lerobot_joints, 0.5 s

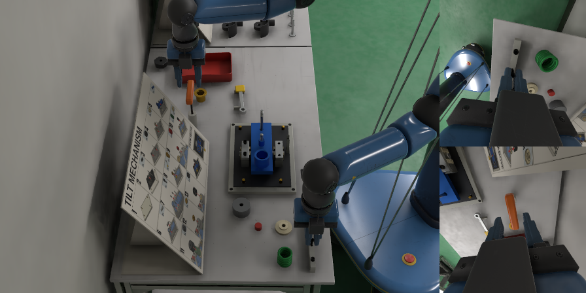R joints 1 46 56 0 -102 -66, 685 -226 168, 0 0 -100, 90 -43 0, 40. L joints 8 26 71 0 -96 56, 588 289 55, 1 0 -100, 90 -43 1, 9. Torso joints 774. Base. Camera 1071 986 1286, -24 -63 -74, -92 40 -4
{"right_j1.pos": 1.1, "right_j2.pos": 45.8, "right_j3.pos": 56.2, "right_j4.pos": 0.2, "right_j5.pos": -101.9, "right_j6.pos": -65.9, "right_grip.pos": 43, "left_j1.pos": 8.2, "left_j2.pos": 25.9, "left_j3.pos": 70.9, "left_j4.pos": 0.0, "left_j5.pos": -96.4, "left_j6.pos": 56.1, "left_grip.pos": 9, "t1.pos": 774.5, "forward.pos": 0.0, "left.pos": 0.0, "turn_left.pos": 0.0}

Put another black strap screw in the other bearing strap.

{"right_j1.pos": 1.1, "right_j2.pos": 45.9, "right_j3.pos": 56.1, "right_j4.pos": 0.2, "right_j5.pos": -101.8, "right_j6.pos": -65.9, "right_grip.pos": 43, "left_j1.pos": -0.6, "left_j2.pos": 23.3, "left_j3.pos": 82.2, "left_j4.pos": -0.1, "left_j5.pos": -105.4, "left_j6.pos": 86.0, "left_grip.pos": 0, "t1.pos": 774.4, "forward.pos": -0.1, "left.pos": -0.1, "turn_left.pos": 0.0}
